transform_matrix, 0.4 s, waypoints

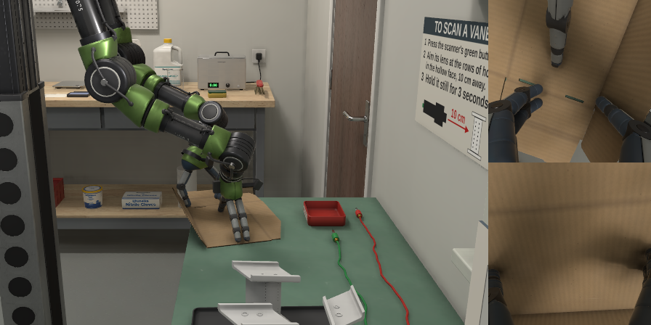R 462 -216 819, 1 0 -100, 19 -98 0, 126, tips 0 -103 127, 12 103 128, -12 103 128. L 395 -72 850, 13 -14 -98, -92 -40 -7, 79, tips 0 48 145, 12 -48 147, -12 -48 147. Base. Camera 346 -1570 1397, 11 95 -28, 99 -11 0
right matrix: 0.982 0.191 0.013 0.462 0.191 -0.982 -0.002 -0.216 0.012 0.004 -1.000 0.819; gripper: 0.126; thumb: 0.000 -0.103 0.127; index: 0.012 0.103 0.128; middle: -0.012 0.103 0.128
left matrix: 0.379 -0.916 0.133 0.395 -0.907 -0.396 -0.144 -0.072 0.185 -0.066 -0.981 0.850; gripper: 0.079; thumb: 0.000 0.048 0.145; index: 0.012 -0.048 0.147; middle: -0.012 -0.048 0.147
base: 0.000 0.000 0.000

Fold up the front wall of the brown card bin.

right matrix: 0.855 0.518 0.007 0.464 0.518 -0.855 0.000 -0.205 0.006 0.004 -1.000 0.817; thumb: 0.000 -0.102 0.127; index: 0.012 0.102 0.128; middle: -0.012 0.102 0.129
left matrix: 0.561 -0.818 0.131 0.355 -0.810 -0.574 -0.118 -0.100 0.172 -0.040 -0.984 0.848; gripper: 0.081; thumb: 0.000 0.051 0.145
base: 0.000 0.000 -0.001
